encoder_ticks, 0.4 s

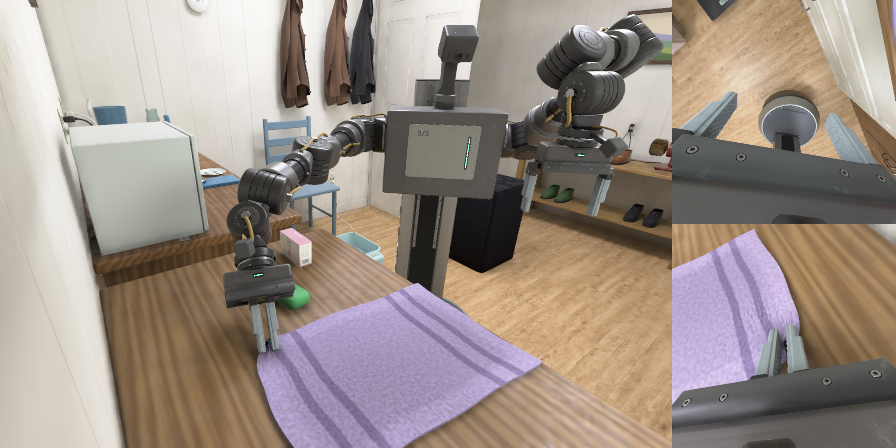R joints 90 18 -102 17 -35 29 -100, 872 -317 844, 68 36 -64, 47 -88 0, 9. L joints 133 12 -125 81 -74 45 151, 571 179 998, 0 0 -100, 0 -100 0, 110. Torso joints 557. Camera 1284 -142 1238, -91 -15 -40, -17 99 1
3068,2252,889,2244,1645,2375,913,9,3558,2189,623,2965,1203,2557,3769,110,557

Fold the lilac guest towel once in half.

3074,2270,930,2288,1616,2325,877,6,3558,2188,622,2964,1203,2557,3768,110,557
